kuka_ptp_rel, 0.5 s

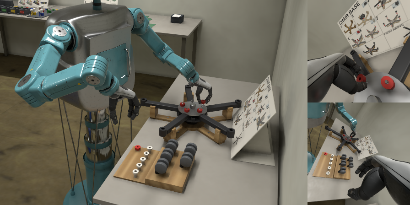R joints 61 57 -31 85 99 -96 -51, 473 -344 370, 0 0 -100, 26 97 0, 46, tips 15 16 125, 23 77 125, 6 77 126. L joints 13 44 -28 115 4 -98 85, 411 365 126, 0 4 -100, -59 -80 -3, 17, tips 14 -29 124, 23 -61 125, 7 -62 126. Torso joints 388. Base. Camera 1126 -1109 941, -51 73 -46, 81 58 2

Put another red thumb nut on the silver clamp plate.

R: PTP_REL {A1 -0.03, A2 0.04, A3 0.02, A4 0.08, A5 0.03, A6 0.01, A7 0.03}
L: PTP_REL {A1 -0.32, A2 -0.14, A3 -0.13, A4 -0.52, A5 -0.34, A6 0.68, A7 0.19}
L: GRIP(4.4)
L: SET_thumb({thumb_x -0.8, thumb_y 3.2, thumb_z 0.8})
L: SET_middle({middle_x 0.5, middle_y -1.4, middle_z 1.2})
